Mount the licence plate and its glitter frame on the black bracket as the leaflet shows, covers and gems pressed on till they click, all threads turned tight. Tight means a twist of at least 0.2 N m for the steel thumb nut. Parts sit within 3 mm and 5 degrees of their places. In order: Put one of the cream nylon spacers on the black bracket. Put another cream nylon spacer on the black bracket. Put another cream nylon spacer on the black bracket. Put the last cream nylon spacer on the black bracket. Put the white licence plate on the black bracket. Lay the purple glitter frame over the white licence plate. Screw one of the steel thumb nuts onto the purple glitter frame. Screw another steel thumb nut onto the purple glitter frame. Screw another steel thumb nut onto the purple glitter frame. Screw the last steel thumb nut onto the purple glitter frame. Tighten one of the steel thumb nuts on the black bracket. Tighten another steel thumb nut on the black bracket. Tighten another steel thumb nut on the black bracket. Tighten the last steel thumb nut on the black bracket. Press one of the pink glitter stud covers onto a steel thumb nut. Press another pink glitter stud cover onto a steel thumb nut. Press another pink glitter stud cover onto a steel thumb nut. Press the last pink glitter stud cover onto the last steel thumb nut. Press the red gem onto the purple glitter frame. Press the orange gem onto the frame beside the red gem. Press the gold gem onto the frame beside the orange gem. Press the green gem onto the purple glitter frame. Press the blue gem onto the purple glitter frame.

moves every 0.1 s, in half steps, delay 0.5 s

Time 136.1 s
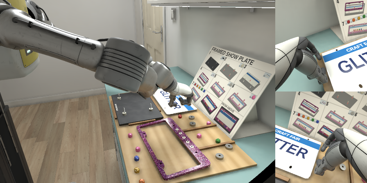C523 R540612462496594533598497519014t516529622i518572624m507547580r489543572e488533362 L529616543511594467403503476014t516471622i518428623m507453580r489457572e410570563

hold
R500498500
R498498501
hold
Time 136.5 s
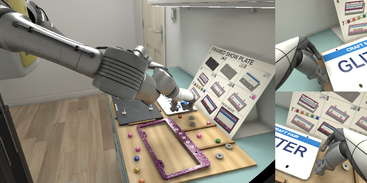C523 R541616462496594534598497520014t516529622i518572624m507547580r489543572e486537363 L529616543512594467403504475014t516471622i518428623m507453580r489457572e410571562

hold
hold
R499508498 L500510500
R497518497 L498520501
